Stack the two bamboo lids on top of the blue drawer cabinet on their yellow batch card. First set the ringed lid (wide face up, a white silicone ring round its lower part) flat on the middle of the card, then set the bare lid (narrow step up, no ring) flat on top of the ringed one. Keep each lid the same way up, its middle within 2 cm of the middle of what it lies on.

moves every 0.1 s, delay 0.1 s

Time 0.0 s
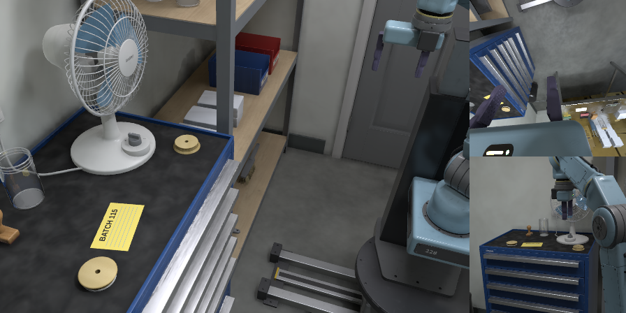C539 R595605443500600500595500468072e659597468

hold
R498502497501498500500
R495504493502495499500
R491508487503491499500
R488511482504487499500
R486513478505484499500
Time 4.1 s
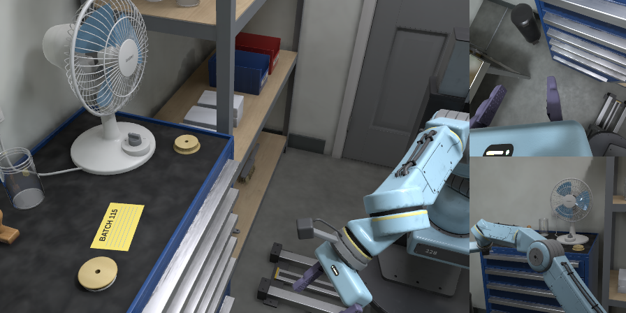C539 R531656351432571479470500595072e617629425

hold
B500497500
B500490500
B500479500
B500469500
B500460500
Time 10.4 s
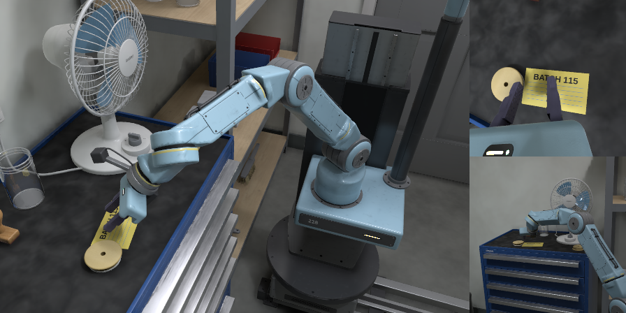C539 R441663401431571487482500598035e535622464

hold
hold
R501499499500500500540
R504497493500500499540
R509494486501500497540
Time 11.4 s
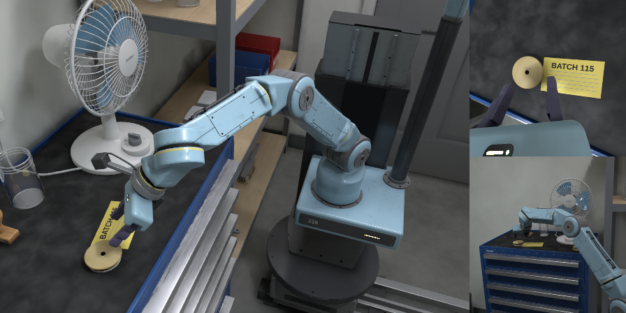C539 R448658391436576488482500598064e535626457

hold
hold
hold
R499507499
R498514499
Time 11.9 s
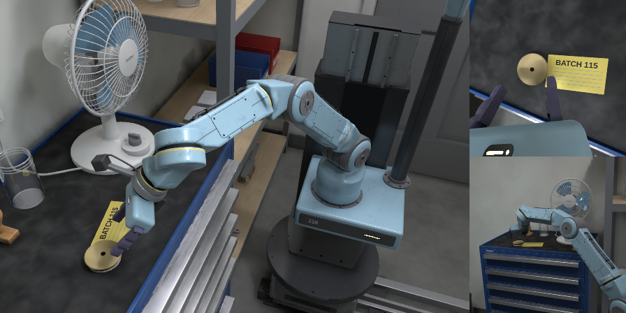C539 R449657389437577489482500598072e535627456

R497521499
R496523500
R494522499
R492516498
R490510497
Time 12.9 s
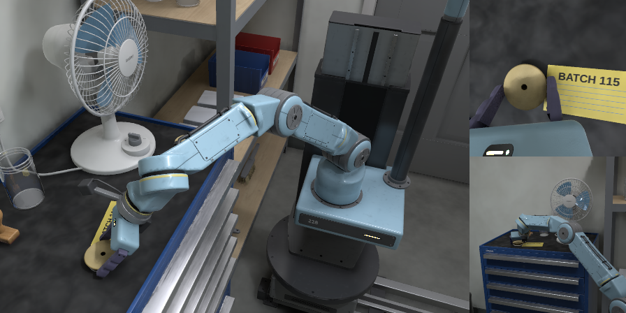C539 R440670387437577489482500598072e529634453

hold
hold
R500500500500500500460
R500500500500500500460
R500500500500500500460
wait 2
R500500500500500500490
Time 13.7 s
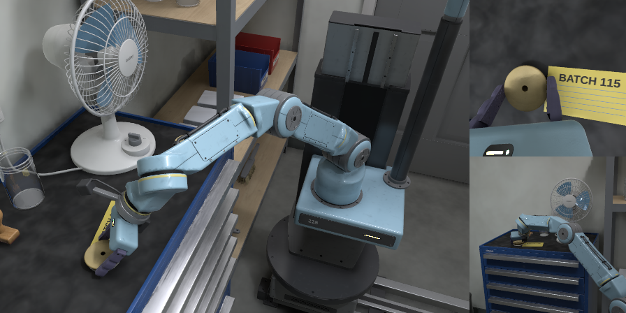C539 R440670387437577489482500598070e528635452

R500500500500500500490
R500500500500500500490
R500499500
R500493500
R500487502
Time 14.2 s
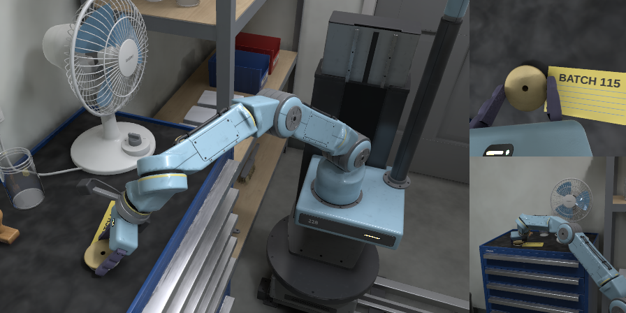C539 R440670387437577489482500598069e528635452

R501483510
R501482519
R502489526
R502498526
R502501522
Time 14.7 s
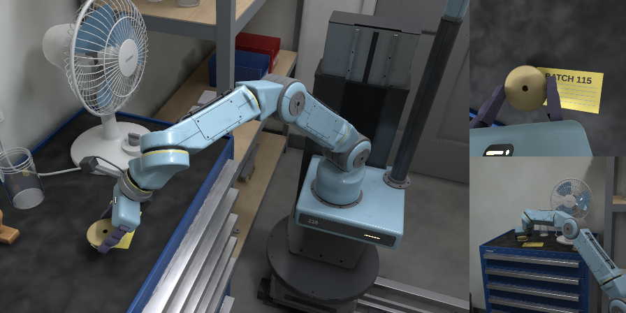C539 R441663396437577489482500598069e530629458

R502501514
R501501507
hold
hold
hold
R500502508e499496509
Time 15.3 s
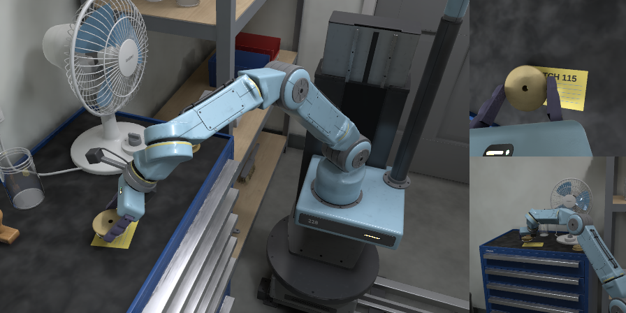C539 R442663401437577489482500598069e533623464

R501504515499501500500
R501506520
R502508518
R501510513
R501511506
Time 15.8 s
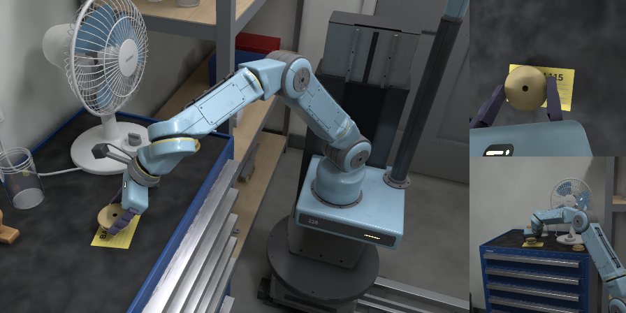C539 R442666409436576489483500599069e534619470

R500510502
R500506501
R500503500
hold
hold
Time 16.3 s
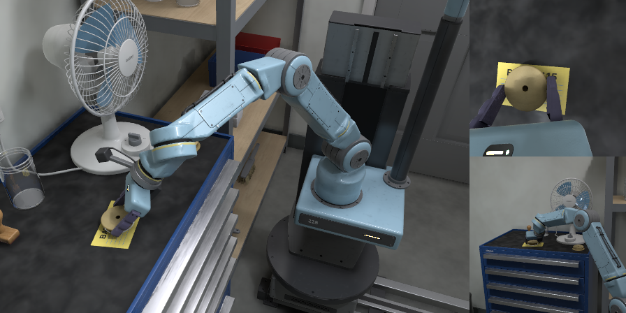C539 R442670411437577489483501599069e534619471

R500500500
R500500500500500500514
hold
R501499500
R506493502
R512486505
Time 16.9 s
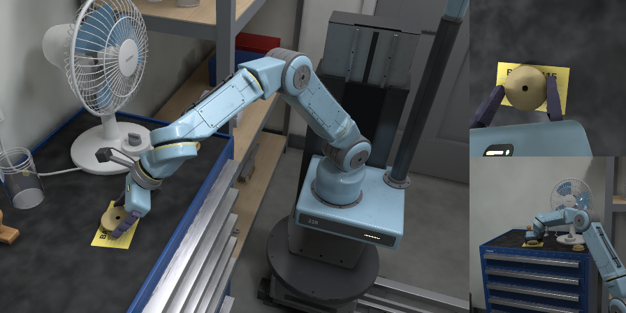C539 R443670411437577489483500599072e534619471

R519480512500501499500
R523479521500504498500
R524485535501507498500
R522494547501510496500
R521498553501512495500
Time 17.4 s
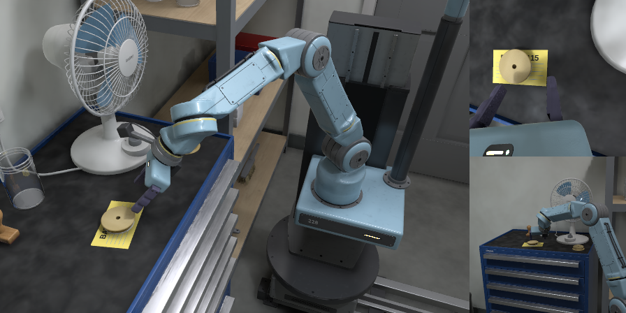C539 R454661422438578494490500600072e545610478

R522499552500513495500
R522499551500513496500
R521498552500512496500
R521498552500512495500
R521498551500512495500
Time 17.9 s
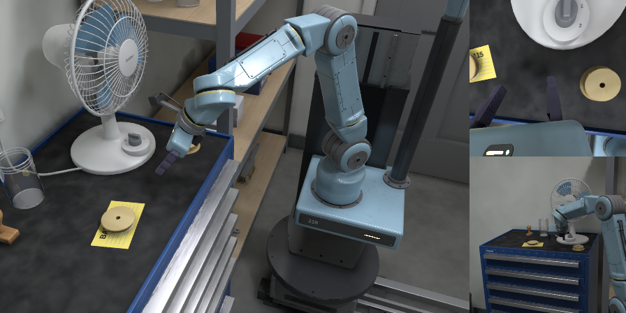C539 R466660451444583507513501599072e560601490

R519499547500511496500
R517499541500510496500
R513499531500508497500
R509499520500505498500
R504500510
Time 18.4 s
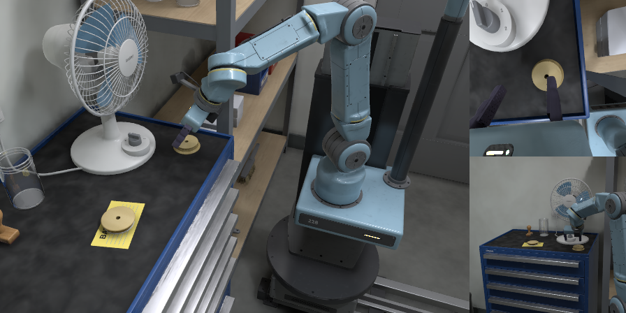C539 R476659472452586515530500595072e572597497

hold
hold
hold
R500506504
R499513508
R499517509499501500500
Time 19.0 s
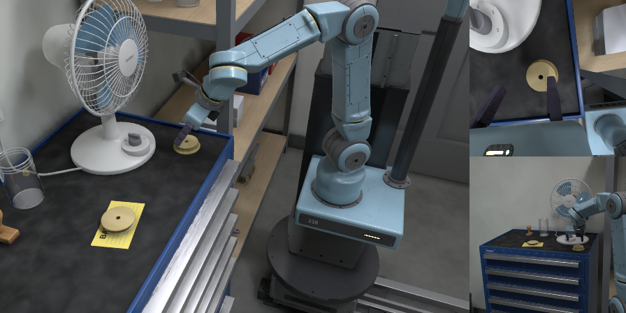C539 R477660474453587516532500595072e574597498

R500520507
R501517505
R500512502
R500506501
R500502500
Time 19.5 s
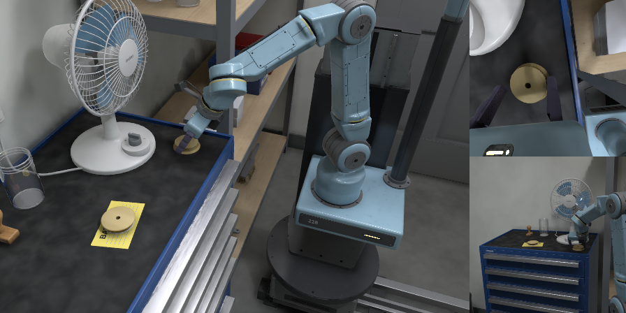C539 R477669478453587516532500595072e572597498

hold
hold
R500500500500500500460
R500500500500500500460
R500500500500500500460
R500500500500500500460
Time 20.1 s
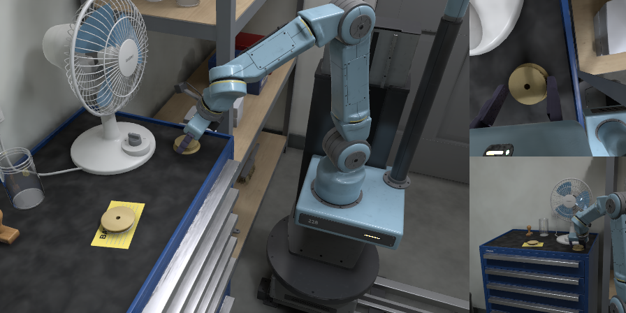C539 R477670478453587516532500595063e572597498

R500500500500500500490
R500500500500500500490
R500498500500500500490
R500491499
R500483496
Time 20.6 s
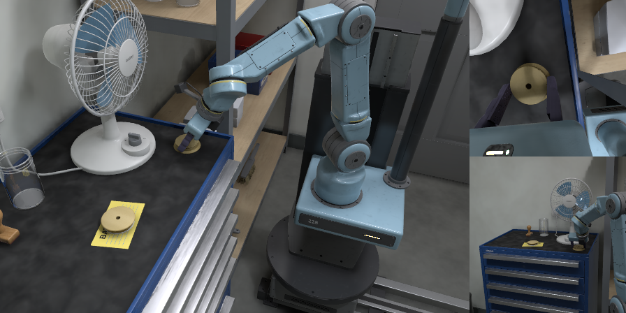C539 R477670478453587516532500595059e572597498

R499480482500499500500
R498483466500498500500
R495490454501497500500
R492496449500496500500
R489499448500496500500
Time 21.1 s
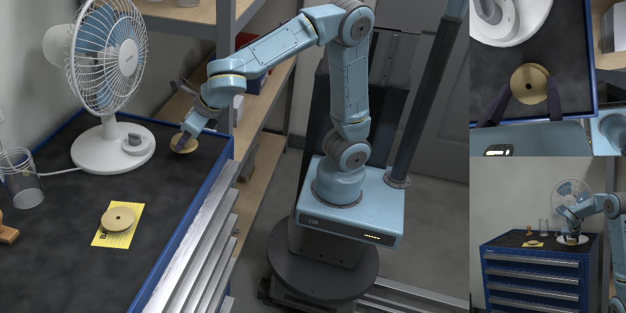C539 R475661465452587515530500595059e569598495

R487498450500497500500e471511481
R482498451500497500500
R476498452500496500500
R473499453500496500500
R471499458500496501500
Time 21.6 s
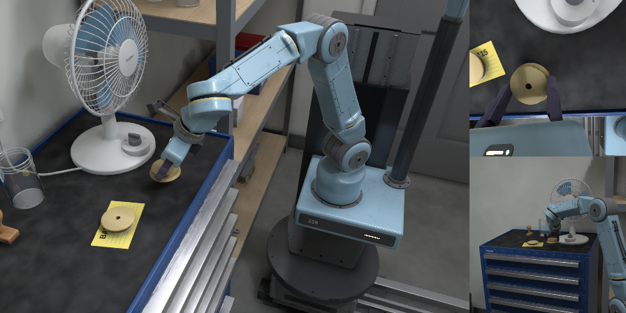C539 R466660437452587512523500597059e553605483

R471499463500497501500
R473499469500497500500
R479499478
R486499487500499501500
R494498493
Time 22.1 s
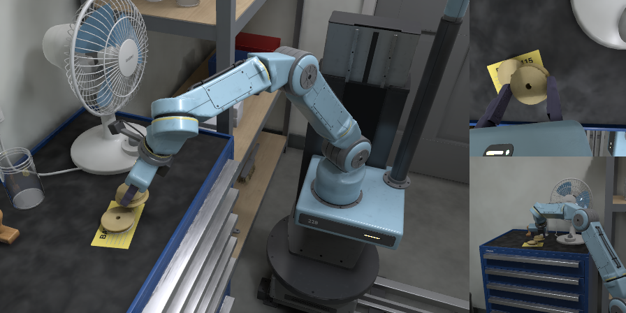C539 R451660419452587510518499598059e537618469

hold
hold
R499500501
R499500500
R497502494
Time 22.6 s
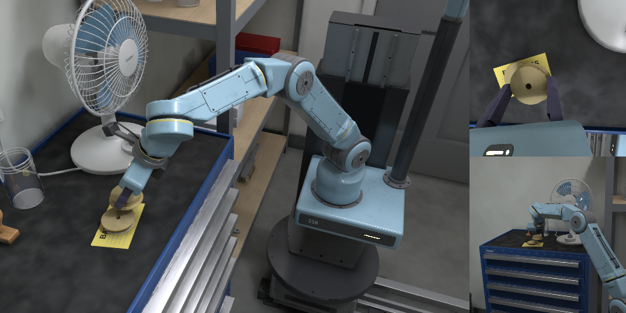C539 R449659417451587509518499598059e535620467

R495504487499499500500
R493506482
R493506483
R496509488
R498510496
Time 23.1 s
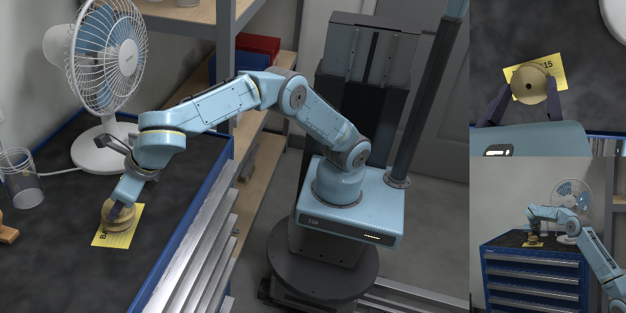C539 R446662410451587508517500599059e531626461

R499508499
R500506499
R500503500
hold
hold
hold
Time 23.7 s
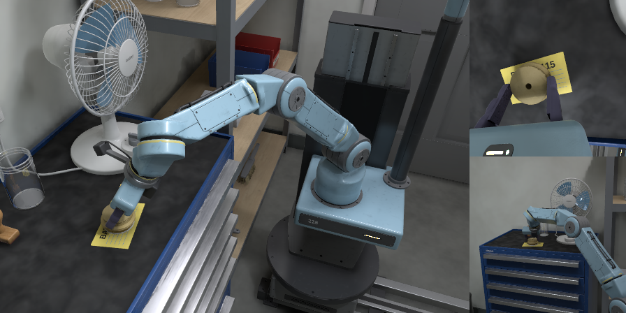C539 R446665409451587508517500599059e531627461

R500500500500500500514
hold
hold
hold
R503496501
R507490502
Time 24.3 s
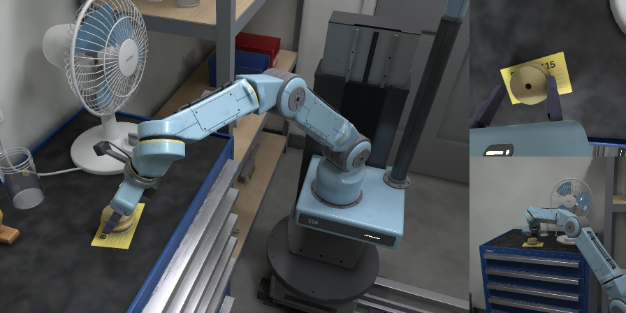C539 R446665409451587508517500599072e531627461

R513481501
R518474499
R526469496
R534468494
R536471494
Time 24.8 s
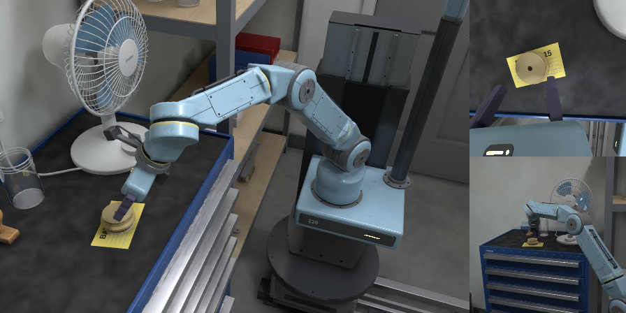C539 R454654409451587508517501599072e537621462

R534474495
R528479495
R519485497
R510493498
R504497499
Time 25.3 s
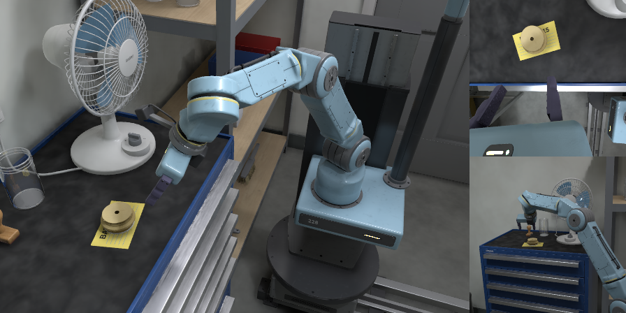C539 R470642406451587508517500599072e547615463

hold
hold
R500500500
hold
hold
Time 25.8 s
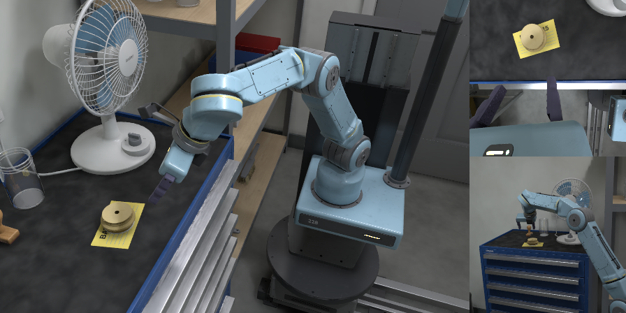C539 R471641406451587508517500599072e548614462

hold
hold
hold
hold
hold
